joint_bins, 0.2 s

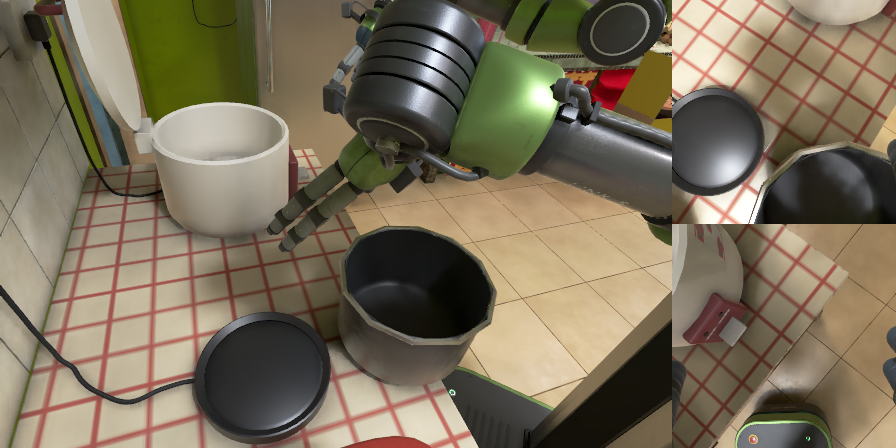R joints 9 10 90 50 -85 77, 608 -198 228, 38 12 -92, -2 -99 -13, 126, tips 0 -75 146, 12 74 147, -12 74 147. L joints 12 -15 116 46 -95 58, 445 189 227, 48 -10 -87, -27 -96 -4, 126, tips 0 78 143, 12 -78 144, -12 -78 144. Torso joints 826. Camera 296 524 507, 30 -71 -64, -89 -44 8

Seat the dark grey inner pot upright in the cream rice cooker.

128 128 128 128 128 128 255 128 128 128 128 128 128 128 128 128 122 88 145 136 170 110 255 128 129 128 128 128 128 128 128 128 128
